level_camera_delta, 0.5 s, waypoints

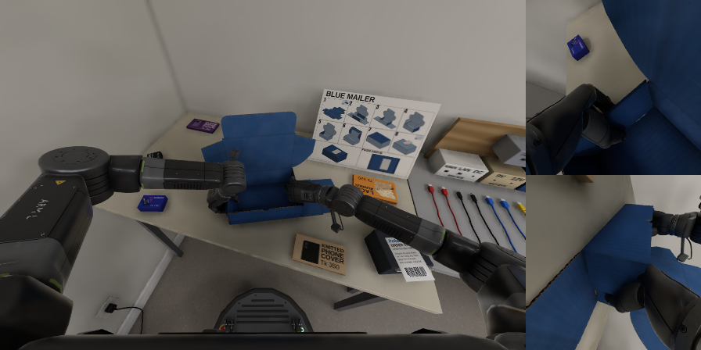R 117 570 416, -10 57 81, -99 2 -13, 0, tips 16 37 125, 26 49 125, 4 50 124, -13 49 122, -27 48 109. L -129 587 367, 26 95 16, 96 -25 -9, 24, tips 16 -14 125, 21 -54 126, 4 -52 124, -13 -49 121, -27 -51 109. Base. Head 0 49. Camera 1410, 0 76 65, 100 0 0

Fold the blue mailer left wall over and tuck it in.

R501507499503499500500t502527489i493486493m501495497r501496498l501499499 L500500501500501500476t501486498i499517494m500511499r500502500l500501500 B500500500 E500500
